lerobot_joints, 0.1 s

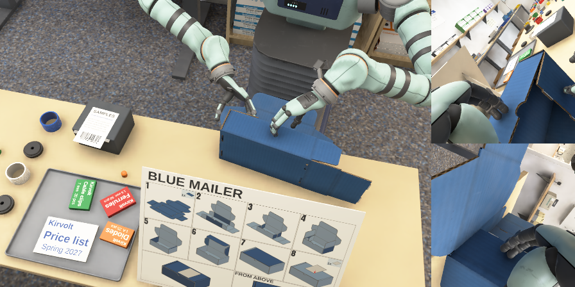R joints 97 74 -91 128 4 -34 32, 575 -92 847, 91 8 -42, -9 100 0, 68, tips 13 -1 105, 18 80 105, 4 81 105. L joints 84 54 -44 110 80 -75 53, 601 46 918, 22 -18 -96, -73 62 -28, 49, tips 12 -8 104, 18 -70 105, 4 -71 105. Torso joints 105. Base. Camera 1193 69 1717, -52 -17 -84, -34 94 2
{"right_j1.pos": 96.6, "right_j2.pos": 74.3, "right_j3.pos": -91.0, "right_j4.pos": 128.0, "right_j5.pos": 4.5, "right_j6.pos": -34.1, "right_j7.pos": 31.6, "right_grip.pos": 85, "right_thumb_x.pos": 12.9, "right_thumb_y.pos": -0.9, "right_thumb_z.pos": 104.6, "right_index_x.pos": 17.6, "right_index_y.pos": 79.7, "right_index_z.pos": 105.1, "right_middle_x.pos": 3.6, "right_middle_y.pos": 80.7, "right_middle_z.pos": 104.7, "left_j1.pos": 83.8, "left_j2.pos": 53.8, "left_j3.pos": -43.5, "left_j4.pos": 110.3, "left_j5.pos": 80.2, "left_j6.pos": -74.9, "left_j7.pos": 53.0, "left_grip.pos": 61, "left_thumb_x.pos": 12.4, "left_thumb_y.pos": -8.4, "left_thumb_z.pos": 104.1, "left_index_x.pos": 17.6, "left_index_y.pos": -70.0, "left_index_z.pos": 105.2, "left_middle_x.pos": 3.7, "left_middle_y.pos": -70.9, "left_middle_z.pos": 105.2, "t1.pos": 105.2, "forward.pos": 0.0, "left.pos": 0.0, "turn_left.pos": 0.0}

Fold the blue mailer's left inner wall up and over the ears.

{"right_j1.pos": 97.0, "right_j2.pos": 72.9, "right_j3.pos": -90.9, "right_j4.pos": 128.1, "right_j5.pos": 7.2, "right_j6.pos": -39.0, "right_j7.pos": 32.9, "right_grip.pos": 85, "right_thumb_x.pos": 12.9, "right_thumb_y.pos": -1.1, "right_thumb_z.pos": 104.5, "right_index_x.pos": 17.7, "right_index_y.pos": 79.5, "right_index_z.pos": 105.1, "right_middle_x.pos": 3.3, "right_middle_y.pos": 81.9, "right_middle_z.pos": 104.9, "left_j1.pos": 83.8, "left_j2.pos": 53.3, "left_j3.pos": -44.2, "left_j4.pos": 109.3, "left_j5.pos": 81.0, "left_j6.pos": -75.1, "left_j7.pos": 52.5, "left_grip.pos": 59, "left_thumb_x.pos": 12.9, "left_thumb_y.pos": -8.8, "left_thumb_z.pos": 104.2, "left_index_x.pos": 17.1, "left_index_y.pos": -70.5, "left_index_z.pos": 105.2, "left_middle_x.pos": 3.5, "left_middle_y.pos": -67.2, "left_middle_z.pos": 106.8, "t1.pos": 104.5, "forward.pos": 0.1, "left.pos": 0.0, "turn_left.pos": 0.0}
